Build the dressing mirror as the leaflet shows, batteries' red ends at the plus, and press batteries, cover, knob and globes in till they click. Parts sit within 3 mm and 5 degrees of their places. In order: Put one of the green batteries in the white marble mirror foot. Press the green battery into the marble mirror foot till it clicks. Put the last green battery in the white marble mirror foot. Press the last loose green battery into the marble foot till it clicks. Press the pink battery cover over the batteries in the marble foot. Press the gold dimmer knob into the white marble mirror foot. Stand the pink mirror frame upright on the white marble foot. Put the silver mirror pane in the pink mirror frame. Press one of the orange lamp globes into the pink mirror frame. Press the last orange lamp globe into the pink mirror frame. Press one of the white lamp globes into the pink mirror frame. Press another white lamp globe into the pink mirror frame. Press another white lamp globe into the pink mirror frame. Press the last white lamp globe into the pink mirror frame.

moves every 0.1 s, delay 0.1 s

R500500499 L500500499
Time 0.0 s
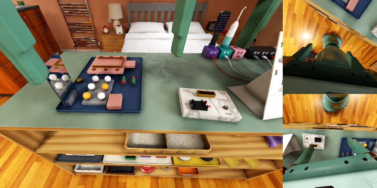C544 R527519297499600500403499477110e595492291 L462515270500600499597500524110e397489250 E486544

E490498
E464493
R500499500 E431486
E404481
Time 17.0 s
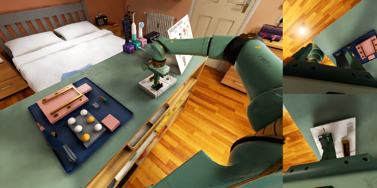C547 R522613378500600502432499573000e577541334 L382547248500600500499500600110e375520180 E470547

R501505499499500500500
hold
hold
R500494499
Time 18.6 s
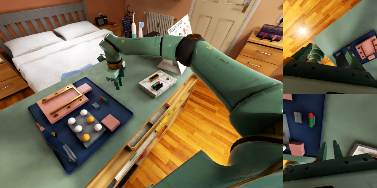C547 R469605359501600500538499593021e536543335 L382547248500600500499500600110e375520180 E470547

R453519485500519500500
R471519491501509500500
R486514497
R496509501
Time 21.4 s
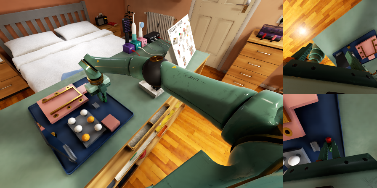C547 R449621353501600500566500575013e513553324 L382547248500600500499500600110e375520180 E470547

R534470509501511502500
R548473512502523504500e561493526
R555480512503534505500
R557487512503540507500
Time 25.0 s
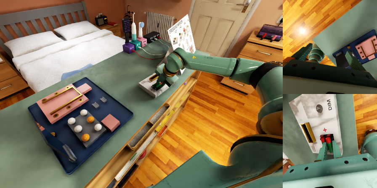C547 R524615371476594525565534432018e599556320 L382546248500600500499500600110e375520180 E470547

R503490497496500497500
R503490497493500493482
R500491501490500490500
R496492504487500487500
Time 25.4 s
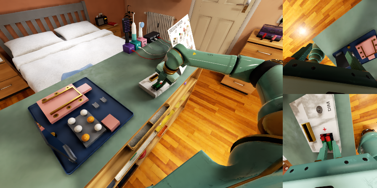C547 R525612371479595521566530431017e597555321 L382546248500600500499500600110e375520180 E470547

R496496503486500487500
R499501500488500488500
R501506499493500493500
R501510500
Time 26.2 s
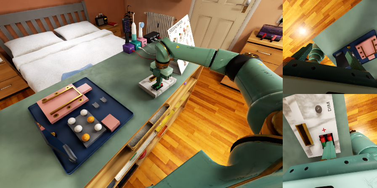C547 R524613372499600500569501428000e583554330 L382547248500600500499500600110e375520180 E470547

hold
R500511500
R500513500
hold
hold
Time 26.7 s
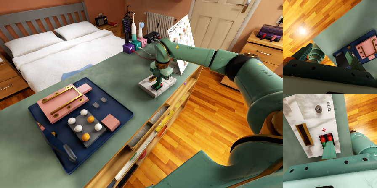C547 R524613373499600500569501427000e583555330 L382547248500600500499500600110e375520181 E470547

hold
R501514500
R501516499
hold
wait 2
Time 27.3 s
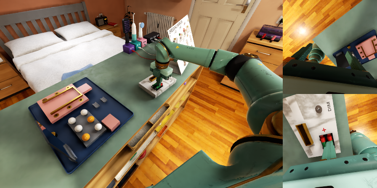C547 R524613373499600500569501427000e583555330 L382547248500600500499500600110e375520181 E470547

R500500499
R496484496
R481474485499499500500
R466472470500498500500
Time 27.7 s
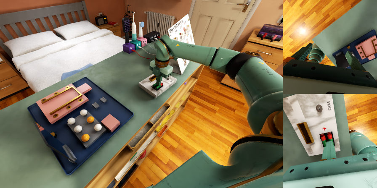C547 R523609370500600499569500428000e583553329 L382546247500600500499500600110e375519179 E470547

R455482458500497500500
R451490454500496500500
R450496452499496500500
R449498452500496500540
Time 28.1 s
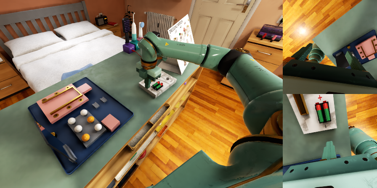C547 R504602354500600500572500431000e576552332 L382546247500600500499500600110e375520180 E470547

R449499451500496500540
R448499451500496500540
R450502452499496500540
R452507453499496500526
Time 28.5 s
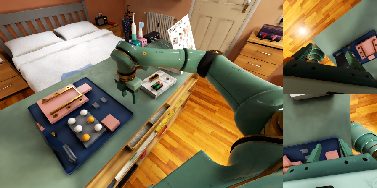C547 R483602334501600500576500435073e558554335 L382546248500600500499500600110e375520180 E470547

R456512456499497500500
R461515461500498501500
R474516473e473505493
R487515486
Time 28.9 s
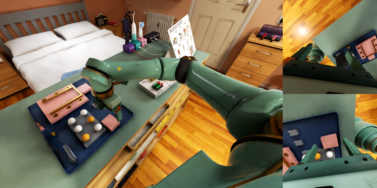C547 R466607317501600500578499438085e539559333 L382546248500600500499500600110e375520180 E470547

R496510495
R500506499
hold
hold
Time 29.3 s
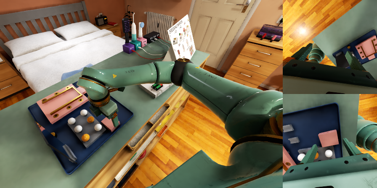C547 R464611314500600500578499438085e535560332 L382547248500600500499500600110e375520180 E470547

hold
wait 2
R500506501
R500512502
R501516502
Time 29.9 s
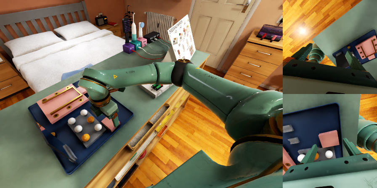C547 R464613315500600499578500438085e535561332 L382547248500600500499500600110e375520180 E470547

R501515502
R501513501
R501510500
hold
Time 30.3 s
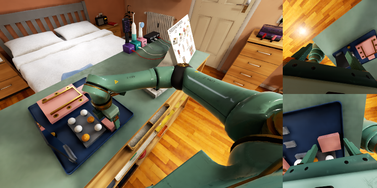C547 R464619316500600499578500438085e536564331 L382547248500600500499500600110e375520180 E470547

hold
hold
R500500500499500500460
R500500500499500500460
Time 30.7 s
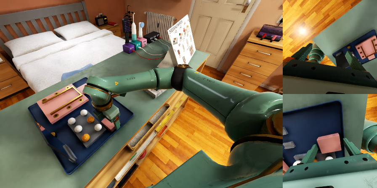C547 R464620316500600499578500438085e536565330 L382547248500600500499500600110e375520180 E470547

R500500499500500500460
R501500499500500500490
R500500499500500500490
R500500500500500500490
hold
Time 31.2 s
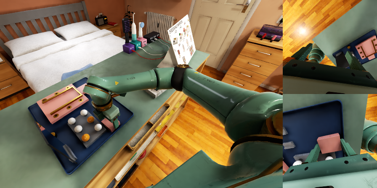C547 R464620316500600499578499438066e536565330 L382547248500600500499500600110e375520180 E470547

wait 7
R501492500
R503482502
R513473511500496500500
R526469523500490500500
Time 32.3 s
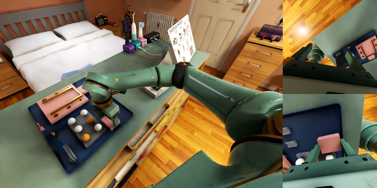C547 R465615316500600499579499438066e536563331 L382547248500600500499500600110e375520180 E470547

R539473538500478500500
R546479547500466499500
R549485550500459499500
R549488549500457500500
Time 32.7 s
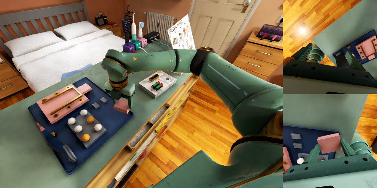C547 R481605333500600499596499471066e551553336 L382547248500600500499500600110e375520180 E470547

R550490549501457500500
R551491550501457500500
R551492550501457500500
R549494548501459500500
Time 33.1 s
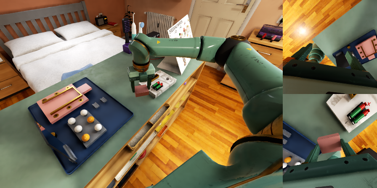C547 R503601354500600500595500532066e570544335 L382547248500600500499500600110e375520180 E470547

R545501544501468499500
R539508538501478499500
R527513526501488500500
R516515514
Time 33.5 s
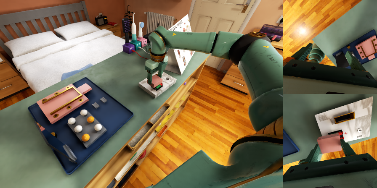C547 R521603372500600501574500567066e580540332 L382547248500600500499500600110e375520180 E470547

R507511505
R503506500
R500502499
hold
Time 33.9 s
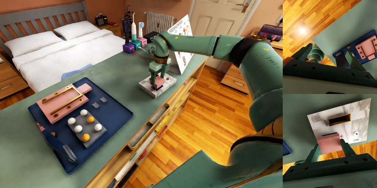C547 R524607374500600501573499568066e581542332 L382547248500600500499500600110e375520180 E470547

hold
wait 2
R503505501
R504510503
R504513502
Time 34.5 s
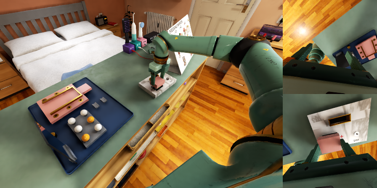C547 R524608374500600501573499568066e581543332 L382547248500600500499500600110e375520180 E470547

R501513500500500501500
R501512500
R501510500500500500500
R501506500
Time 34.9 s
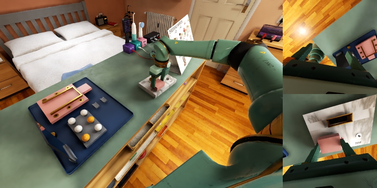C547 R525613374499600501573500568066e581545332 L382547248500600500499500600110e375520180 E470547

hold
hold
R501503500500500500514
R500501499500500500512
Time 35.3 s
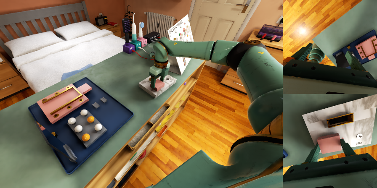C547 R525613375500600501573500568066e581545332 L382547248500600500499500600110e375520180 E470547

R500496499
R500487499
R501480499
R501477499
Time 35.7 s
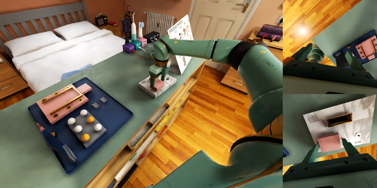C547 R525611374500600501573500568078e581545332 L382547248500600500499500600110e375520180 E470547

R501480500
R500486499
R500493499
hold
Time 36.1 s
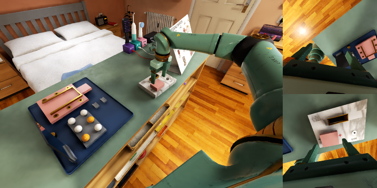C547 R525603374499600501573500568078e582541331 L382547248500600500499500600110e375520180 E470547

hold
hold
B501501503
B502501514
B503501529
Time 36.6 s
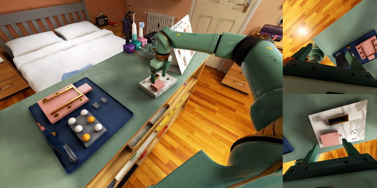C547 R525603374499600501573500568078e582541331 L382547248500600500499500600110e374520180 E470547

B504502544
B505503557
B506504567
B507504573
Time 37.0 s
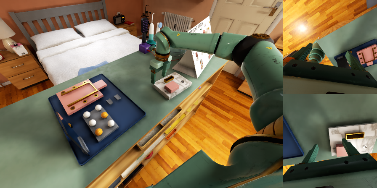C547 R525603374499600501573500568078e585541329 L382547248500600500499500600110e374520183 E470547

B508504575
B508503574
B507503568
B506503559
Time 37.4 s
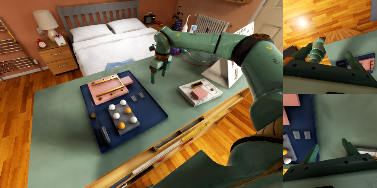C547 R525603374500600501573500568078e582541331 L382547248500600500499500600110e375520180 E470547

B505503547
B503502534
B501501517
hold
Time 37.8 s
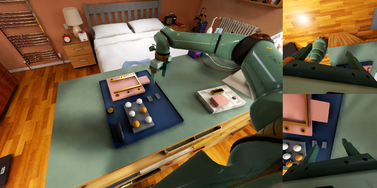C547 R525603374500600501573500568078e583541331 L382547248500600500499500600110e375520181 E470547

hold
hold
hold
hold
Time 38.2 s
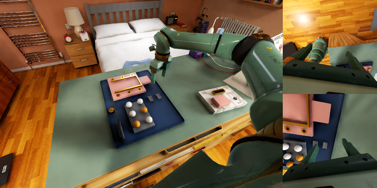C547 R525603374500600501573500568078e582541331 L382547248500600500499500600110e375520180 E470547

hold
E497500
E487500
E475500
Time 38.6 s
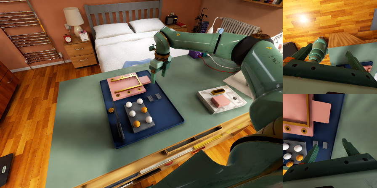C547 R524603374500600501573500569078e582541332 L382547247500600500499500600110e375520180 E470547

E474500
hold
hold
hold
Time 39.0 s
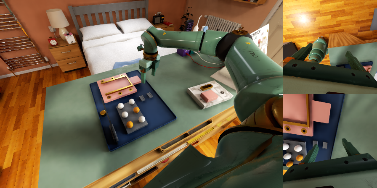C547 R511603376499600501566500575078e572541339 L381547236500600500489500599110e380520168 E464547

hold
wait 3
R490502493500501500460
R478504486499504501500
R462504481494515503500
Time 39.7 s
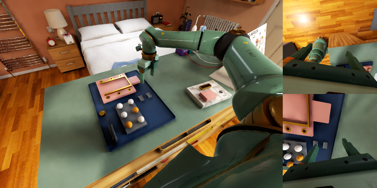C547 R508604375499600501566500575074e570541340 L381547235500600500489500599110e380520167 E464547

R450503480490527505500
R446502481486535505500
R448502481484538505500
R451501479483538503500
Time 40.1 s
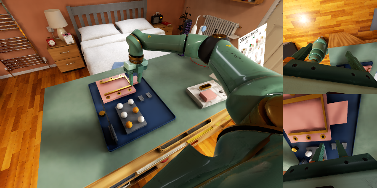C547 R490605367493599489586512549038e558545342 L381547235500600500489500599110e381520167 E464547

R453501477482538502500
R455501471480537500500
R458502465479536498500
R463504458478535496500
